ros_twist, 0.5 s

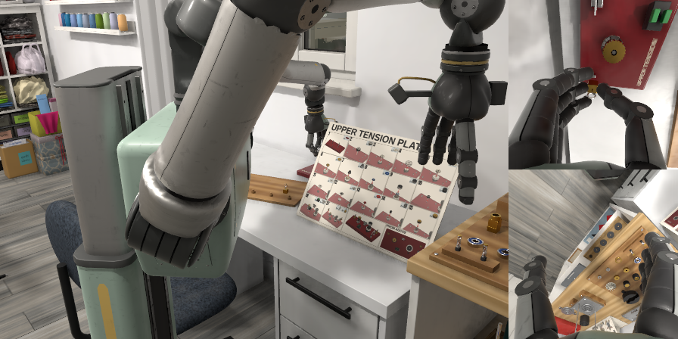R 467 -131 376, 0 0 -100, 0 100 0, 126, tips 0 -75 145, 23 74 147, 0 74 147, -23 74 147. L 292 854 78, 7 9 -99, -66 -74 -11, 10, tips 0 14 145, 23 -9 145, 0 -14 147, -23 -8 145. Base. Camera 261 -788 629, -12 93 -35, 99 11 -4

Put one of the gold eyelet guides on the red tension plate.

right_twist: {linear: {x: -0.001, y: 0.000, z: 0.000}, angular: {x: 0.00, y: 0.00, z: 0.00}}
right_gripper: {position: 0.126}
right_thumb: {thumb_x: 0.000, thumb_y: 0.000, thumb_z: 0.000}
right_index: {index_x: 0.000, index_y: 0.000, index_z: 0.000}
right_middle: {middle_x: 0.000, middle_y: 0.000, middle_z: 0.000}
right_ring: {ring_x: 0.000, ring_y: 0.000, ring_z: 0.000}
left_twist: {linear: {x: 0.004, y: 0.006, z: -0.041}, angular: {x: 0.01, y: -0.01, z: 0.01}}
left_gripper: {position: 0.000}
left_thumb: {thumb_x: 0.000, thumb_y: 0.000, thumb_z: 0.000}
left_index: {index_x: 0.000, index_y: 0.000, index_z: 0.000}
left_middle: {middle_x: 0.000, middle_y: 0.000, middle_z: 0.000}
left_ring: {ring_x: 0.000, ring_y: 0.000, ring_z: 0.000}
cmd_vel: {linear: {x: 0.000, y: 0.000}, angular: {z: 0.000}}
